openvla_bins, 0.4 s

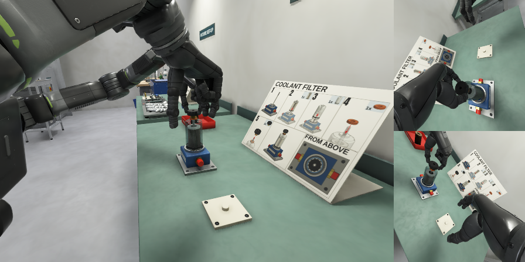R -8 -31 388, 3 95 32, 68 -26 69, 83, tips 15 -3 125, 24 96 126, 6 96 125, -10 40 66, -21 39 60. L -12 -69 640, 3 95 32, -79 -18 59, 20, tips 17 -22 124, 14 -71 125, 7 -45 63, -11 -43 56, -22 -42 51. Camera 1183, -3 -95 -32

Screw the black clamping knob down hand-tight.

128 128 128 128 128 128 223 128 128 128 128 128 128 128 128 128 128 128 128 128 128 128 128 128 128 128 126 127 21 135 159 141 122 95 142 128 128 128 128 128 128 128 128 128
